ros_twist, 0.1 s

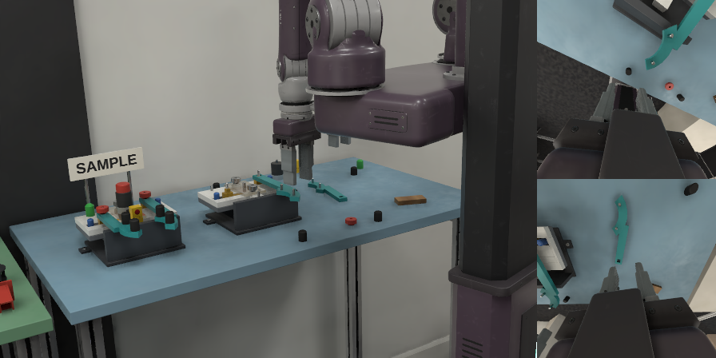R 418 -216 142, 1 1 -100, -7 -100 -1, 32. L 277 85 143, 1 1 -100, 5 -100 -1, 39. Base. Camera -671 1072 527, 70 -66 -27, -70 -71 -5

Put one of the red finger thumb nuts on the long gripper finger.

right_twist: {linear: {x: -0.004, y: -0.223, z: -0.039}, angular: {x: 0.04, y: 0.01, z: 0.15}}
right_gripper: {position: 0.032}
left_twist: {linear: {x: -0.024, y: -0.236, z: -0.074}, angular: {x: -0.04, y: 0.07, z: 0.84}}
left_gripper: {position: 0.039}
cmd_vel: {linear: {x: 0.000, y: 0.000}, angular: {z: 0.00}}
